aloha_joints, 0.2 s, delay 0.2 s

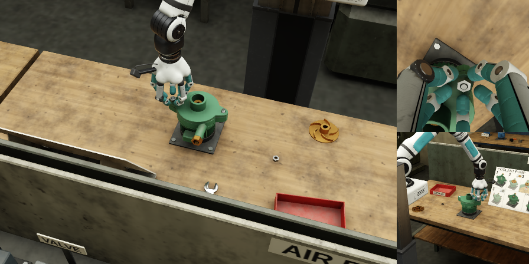R joints 30 45 100 1 35 169, 528 -271 137, 0 0 -100, -94 34 0, 30, tips 0 -23 147, 22 -7 146, 13 19 147, -13 18 147, -22 -7 147. Torso joints 830. Base. Camera 1416 53 1090, -62 -17 -76, -27 96 1
[0.529, 0.784, 1.751, 0.009, 0.606, 2.947, 0.19, 0.000, -0.023, 0.147, 0.022, -0.007, 0.146, 0.013, 0.019, 0.147, -0.013, 0.018, 0.147, -0.022, -0.007, 0.147, 0.830, 0.000, 0.000, 0.000]

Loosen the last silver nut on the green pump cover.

[0.529, 0.790, 1.754, 0.010, 0.599, 2.901, 0.09, 0.000, -0.015, 0.147, 0.014, -0.005, 0.147, 0.009, 0.011, 0.147, -0.008, 0.011, 0.147, -0.012, -0.004, 0.147, 0.830, 0.000, 0.000, 0.000]
